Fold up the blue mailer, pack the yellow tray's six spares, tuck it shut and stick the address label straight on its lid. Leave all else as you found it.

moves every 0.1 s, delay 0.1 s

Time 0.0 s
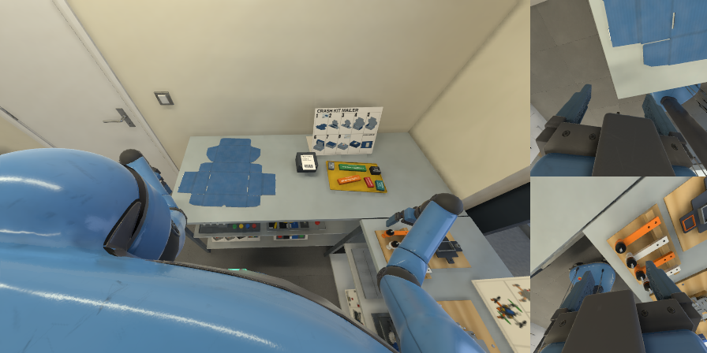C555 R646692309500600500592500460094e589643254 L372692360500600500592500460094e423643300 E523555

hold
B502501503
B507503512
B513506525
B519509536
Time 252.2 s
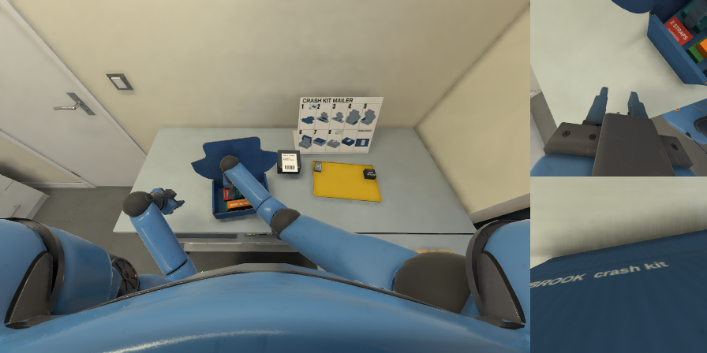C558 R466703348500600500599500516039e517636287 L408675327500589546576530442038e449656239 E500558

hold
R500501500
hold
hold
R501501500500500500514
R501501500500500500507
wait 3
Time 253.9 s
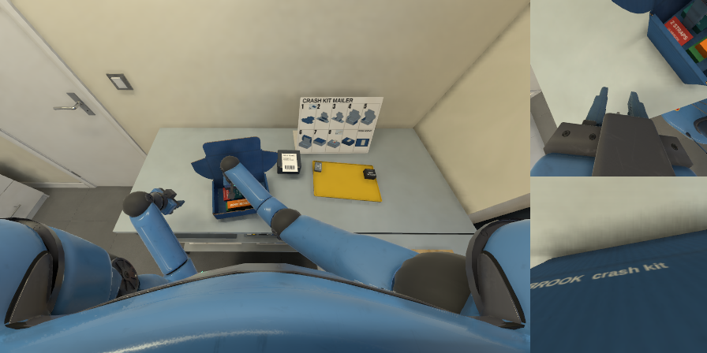C558 R467703348500600500599500516046e517636287 L408675326500589546576530442038e449656239 E500558

R499471500502500501500
R499461500504500503500
R502455500506500505500
R508456500508500506500
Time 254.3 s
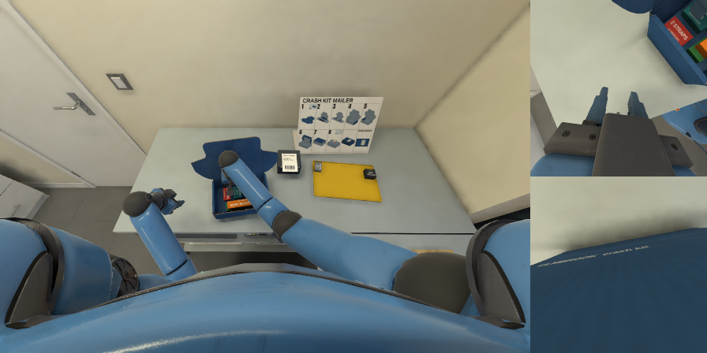C558 R466689348497600504599503516046e520639284 L408676326500589546576530442038e449656239 E500558

R522468496508500506500
R537482493507500505500
R545492492506501503500
R547496492506502502500
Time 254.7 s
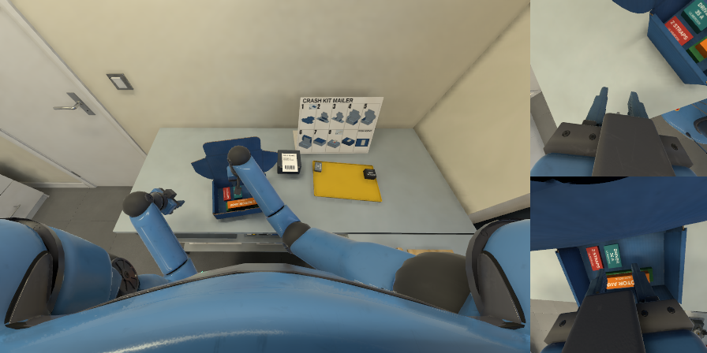C558 R478676346488598516598509516046e531647275 L408676326500589546576530442038e449656239 E500558

R547499491505503501500
R547500491503503500500
R548501492503504499500
R548501493503505499504
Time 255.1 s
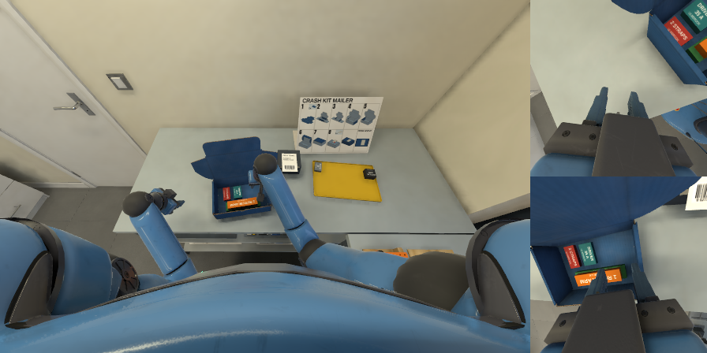C558 R498675343487596523599510513046e542653264 L408675326500589546576530442038e449656239 E500558

R548501493502505499500
R548501495502505499500
R547502501502505498500
R547503508501505498500
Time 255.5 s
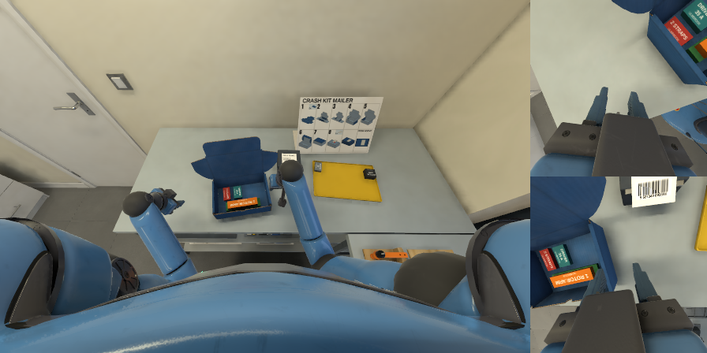C558 R520676340490595528599509506050e549655255 L408675326500589546576530442038e449656239 E500558

R547506513499505498500
R547507516499505497500
R546507518499506496500
R546506517499506497500
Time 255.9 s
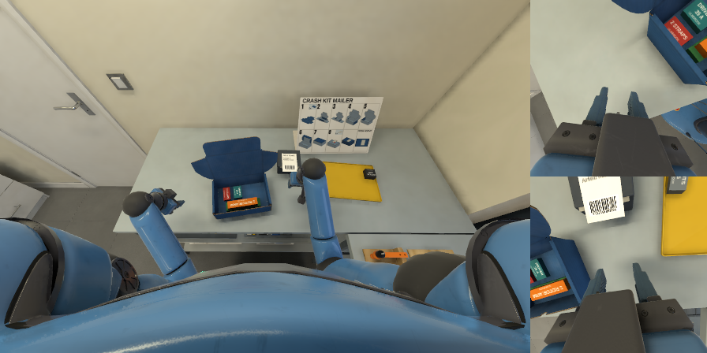C558 R540678345495596528600506498050e552655257 L408675326500589546576530442038e449656239 E500558

R546505517499505497500
R545503519498505497500
R538505526496506498500
R531507535495506499500
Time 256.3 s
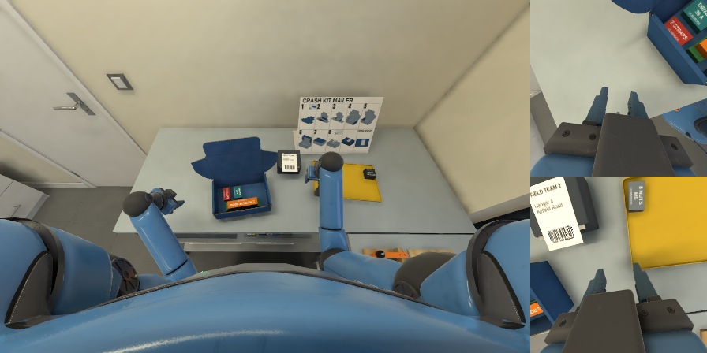C558 R560680354501597525599502490050e556653267 L408675327500589546576530442038e449656239 E500558

R523508540494504499500
R516508543493504500500
R513507544493504501500
R513508543493504501500
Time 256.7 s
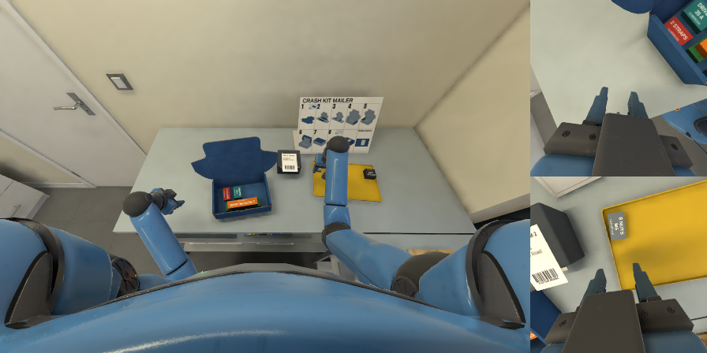C558 R570684371502599515598501483050e560644288 L408675326500589546576530442038e449656239 E500558

R512514535493504501500
R509520526492503501500
R505520514493501501500
R501516504496500500500
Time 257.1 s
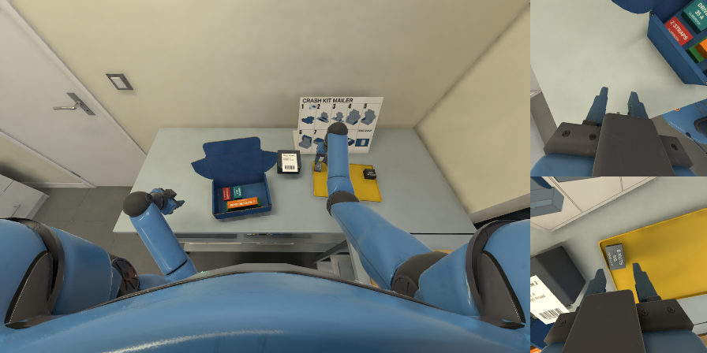C558 R575692385500600502598500478050e563630305 L408675326500589546576530442038e449656239 E500558

R499512499
R499509499500500500500
R499510499
R500511500
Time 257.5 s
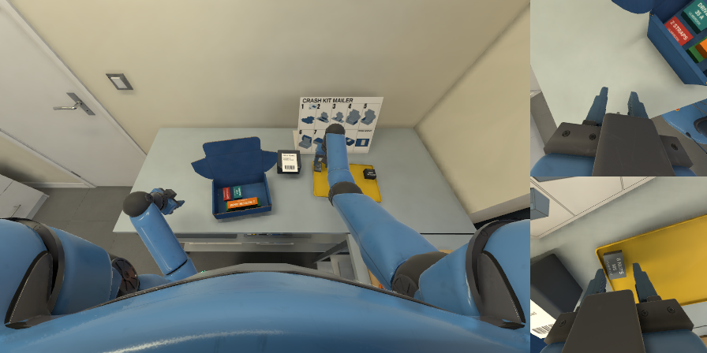C558 R575697385500600500598500478050e563629307 L408675326500589546576530442038e449656239 E500558

R500511500
R500509501
R501504500
R502501499
